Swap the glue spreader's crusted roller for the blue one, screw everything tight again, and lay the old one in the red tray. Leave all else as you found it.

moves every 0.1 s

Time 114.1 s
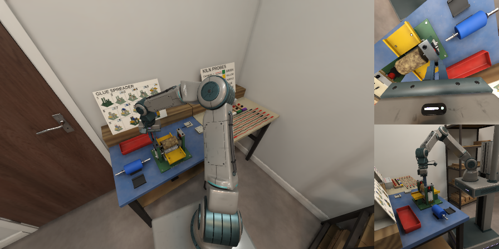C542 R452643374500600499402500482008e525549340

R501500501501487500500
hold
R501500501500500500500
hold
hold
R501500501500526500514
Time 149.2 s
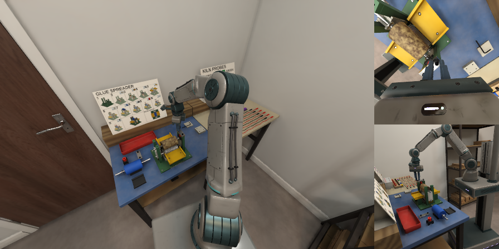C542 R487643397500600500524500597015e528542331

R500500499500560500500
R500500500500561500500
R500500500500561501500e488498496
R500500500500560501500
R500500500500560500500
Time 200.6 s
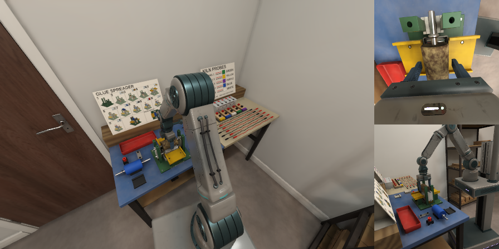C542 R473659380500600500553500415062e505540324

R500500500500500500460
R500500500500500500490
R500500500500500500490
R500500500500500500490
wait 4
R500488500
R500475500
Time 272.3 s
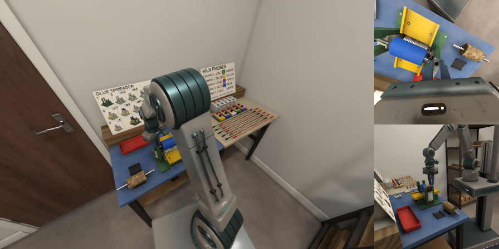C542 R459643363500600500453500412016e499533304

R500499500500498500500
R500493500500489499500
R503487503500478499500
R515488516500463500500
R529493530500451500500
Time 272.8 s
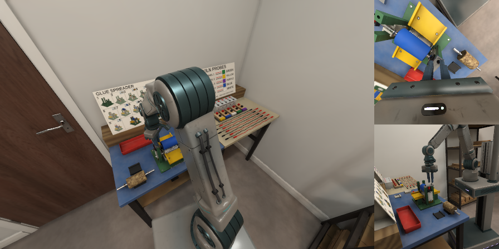C541 R461639366500600500483500401016e502532305

R539497541500445499500
R542499544500443499529
R543499545500443500500e522508529
R544499545499442499500
R544499545500442499500
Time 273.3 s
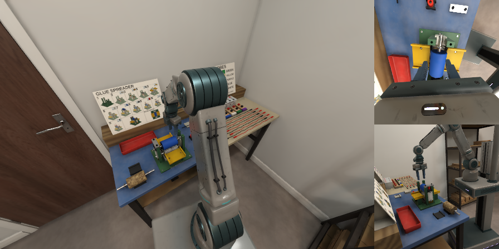C542 R482638389500600500576500435045e512535319

R542501544500443499500
R541511542500445499500
R538524539500450500500
R529541531500461500500
R521552523500471500500
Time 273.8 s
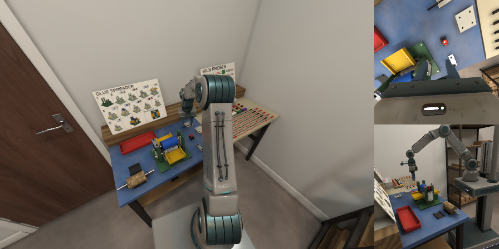C542 R502648411500600500597500522045e523546336

R516556517501477499500
R515554515501480499500
R510542511501485500500
R506528508500490500500
R503513503500495500500
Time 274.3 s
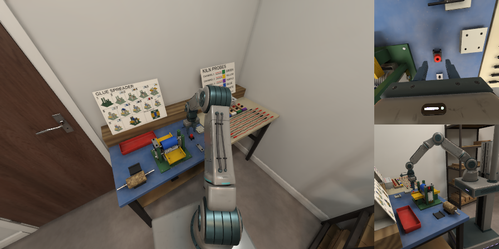C542 R509672418500600500585500553045e527560350

R501505501
R500500500501500500500
hold
hold
hold
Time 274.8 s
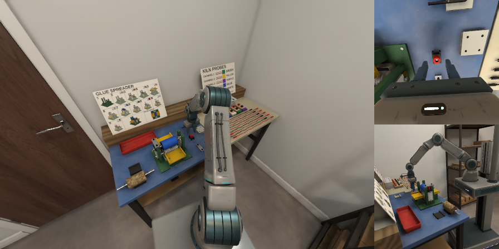C542 R509673418500600500584499554045e527561350

R501509500
R501518499
R500522499
R500520500
R500516500
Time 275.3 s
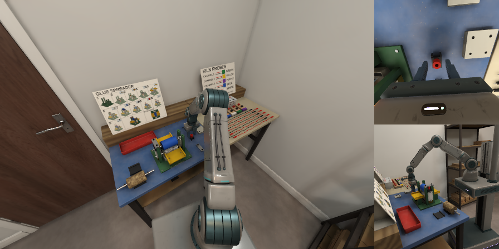C542 R509681418500600500584500554045e527565353

R500512500
R500506500
hold
hold
R500500500500500500460
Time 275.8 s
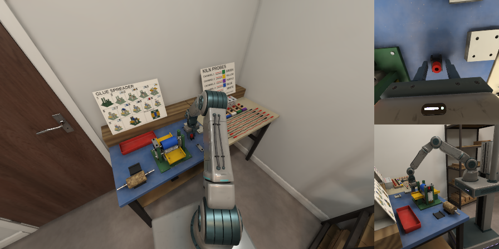C542 R509684418500600500584499554045e527567355

R500500500500500500460
R500500500500500500463
hold
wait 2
R500489500
R500476499
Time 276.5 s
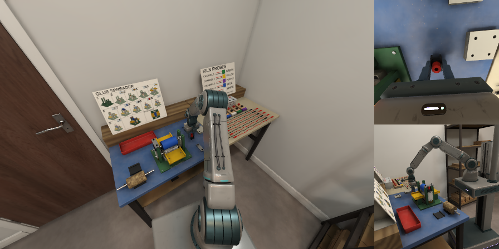C542 R509681418500600500584499554027e527566354

R497461495
R493451490e503471478
R490445486
R489444484
R488444483
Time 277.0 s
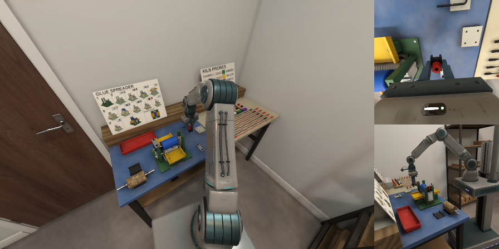C542 R505655412500600501584499554027e527551342

R487446481
R482453474
R476464467
R474480464
R476495467
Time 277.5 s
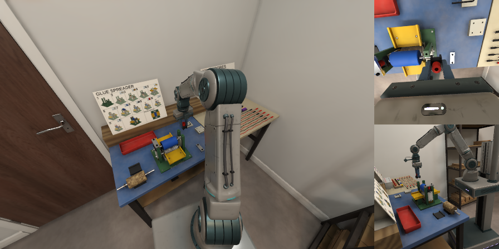C542 R494636396501600501584499554027e524537324

R483507478
R491511489
R497508496
hold
hold
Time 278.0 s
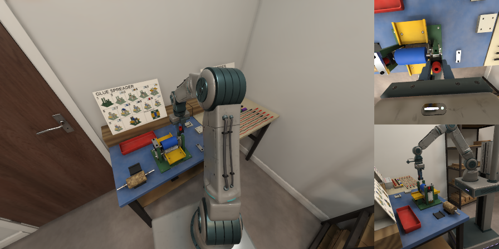C542 R491639391500600500584499554027e522536322

hold
R500504501
R499508500
R499509500
R500506500
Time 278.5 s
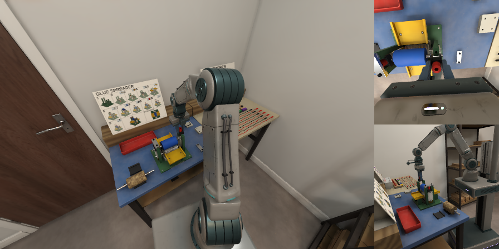C542 R491642391501600500584499554027e522537323

R501503500
hold
R500501500
hold
R500501500
R500509500
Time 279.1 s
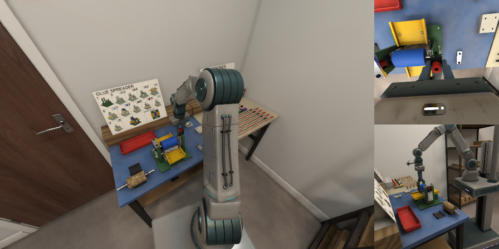C542 R491643391500600500584499554027e522537324

R500517500
R500520500
R500518500
R500515500
R500511500
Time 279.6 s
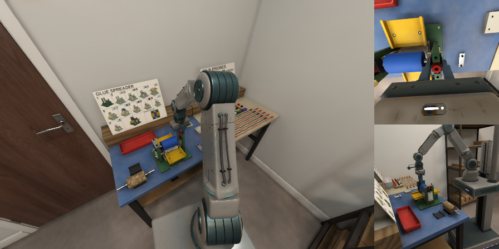C542 R491652392501600500584499554027e521540328

R500506500
hold
hold
R500500500
hold
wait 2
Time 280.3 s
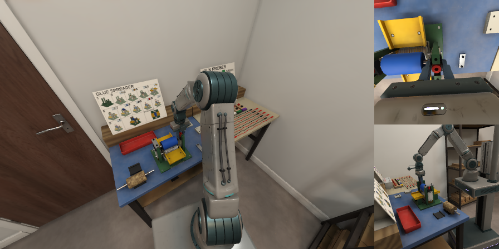C542 R491653392501600500584499554027e521540329

R500500500500500500515
R500500500500500500509
hold
hold
R500496500
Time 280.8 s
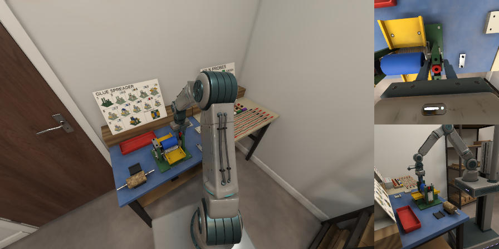C542 R491653391501600500584499554036e521540329

R500486500
R502474500
R509462500
R521464501
R540483502
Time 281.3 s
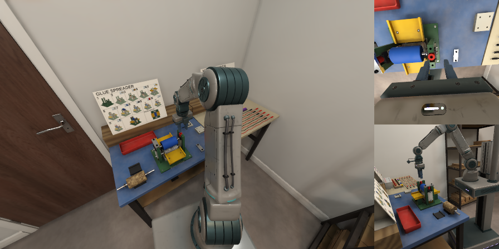C542 R497638392500600501584499554036e523536321

R551508503
R547531503
R536545502500500500511
R527553501
R524555501
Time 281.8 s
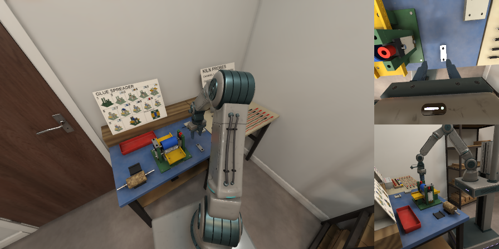C542 R518659393500600500584500554047e531539328

R521555501500500500500
R518549501
R513535501
R508521500
R504509500
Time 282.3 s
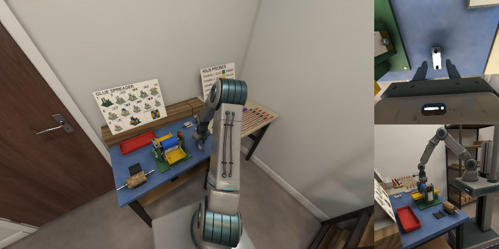C542 R525678394500600500584500554047e534550340

hold
hold
hold
hold
R500511500
R500521500
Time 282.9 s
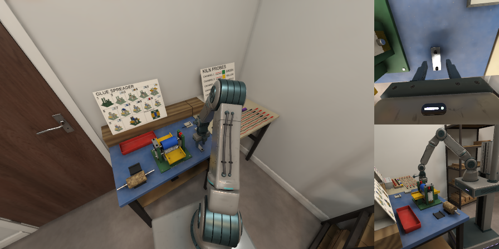C542 R525681394500600500584500554047e534551341

R500522500
R500515500
R500507499
hold
hold
R500500500500500500460
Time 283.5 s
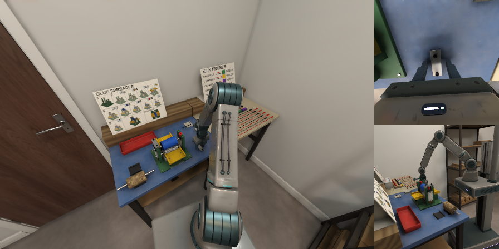C542 R525687394500600500584500554047e534555345

R500500500500500500460
R500500500500500500460
R500500500500500500476
hold
hold
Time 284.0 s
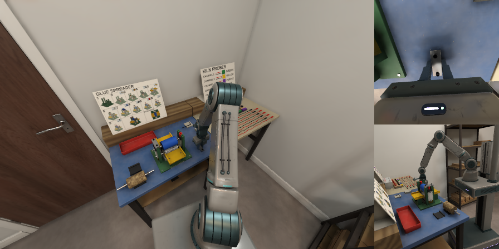C542 R525687394500600500584500554024e534555345

R499489500
R498475500
R494459500
R488449499
R482443499
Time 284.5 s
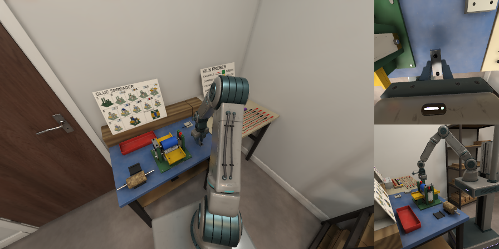C542 R521668393500600500584500554024e533546336

R479442498
R477443499
R475445499
R466454498
R456466497
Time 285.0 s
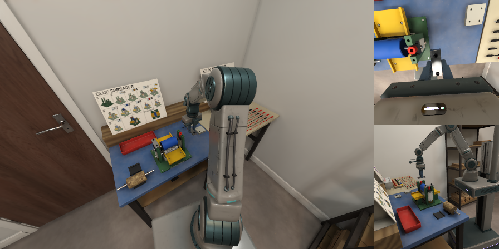C542 R506641392500600500584500554024e527535321

R454483498e488499498
R459497498
R473508499
R486511500
R496509500
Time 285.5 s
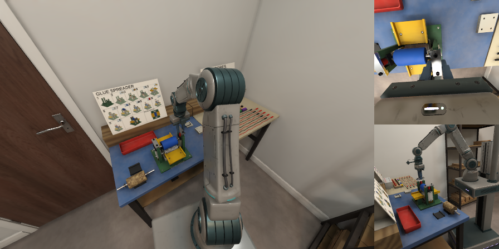C542 R491641391500600500584500554024e522536323

hold
hold
hold
R500502500
R500505499
R500507499
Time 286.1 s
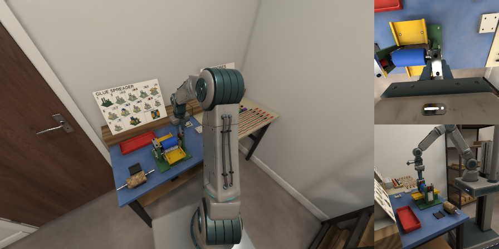C542 R491643391500600500584500554024e522537323

R500507499
hold
hold
R501500501
R503500502
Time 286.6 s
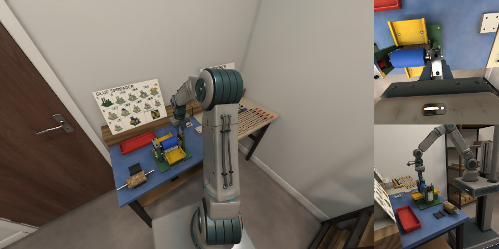C542 R491644391500600500584500554024e522537324

hold
R502500501
R499500499
R497499498501500500500
R496499498
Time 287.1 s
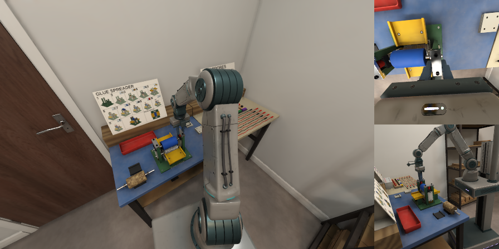C542 R491645391500600500585500553024e521537324

R497499499
R498499501
R499500503
R499500502
hold
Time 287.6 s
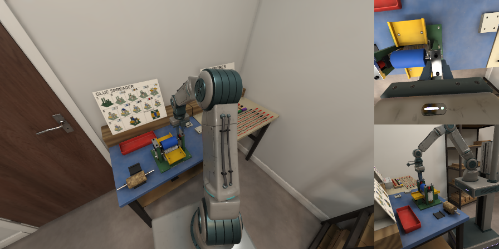C542 R491645392500600500585500553024e521538325

R501500499
R502500497
R502500496
hold
R500500499
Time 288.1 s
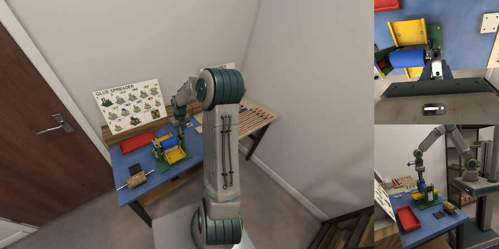C542 R491645391500600501585500553024e522537323

R500501500
hold
hold
R500500500
hold
R500500500500500500514
